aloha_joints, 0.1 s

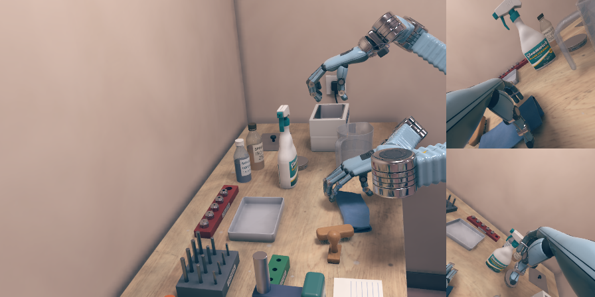R joints 122 61 -67 111 78 -92 77, 537 -43 299, 0 0 -100, 100 0 0, 58, tips 16 52 128, 25 126 127, 7 126 127, -11 127 123, -27 130 106. L joints 86 52 -74 138 42 -108 112, 480 73 34, 0 0 -100, -97 -24 0, 94, tips 16 -34 127, 25 -144 127, 7 -144 127, -11 -145 122, -27 -148 106. Torso joints 310. Camera 382 1293 714, 34 -86 -38, -94 -31 -13
[1.504, 0.901, -1.296, 2.410, 0.730, -1.890, 1.954, 0.87, 0.016, -0.034, 0.127, 0.025, -0.144, 0.127, 0.007, -0.144, 0.127, -0.011, -0.145, 0.122, -0.027, -0.148, 0.106, 2.124, 1.068, -1.172, 1.937, 1.362, -1.606, 1.338, 0.53, 0.016, 0.052, 0.128, 0.025, 0.126, 0.127, 0.007, 0.126, 0.127, -0.011, 0.127, 0.123, -0.027, 0.130, 0.106, 0.310]

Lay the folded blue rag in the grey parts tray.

[1.513, 0.902, -1.359, 2.405, 0.703, -1.856, 1.988, 0.87, 0.016, -0.034, 0.127, 0.025, -0.144, 0.127, 0.007, -0.144, 0.127, -0.011, -0.145, 0.122, -0.027, -0.148, 0.106, 2.123, 1.067, -1.172, 1.937, 1.360, -1.605, 1.339, 0.54, 0.017, 0.051, 0.128, 0.025, 0.126, 0.127, 0.007, 0.126, 0.127, -0.011, 0.127, 0.123, -0.027, 0.130, 0.107, 0.310]
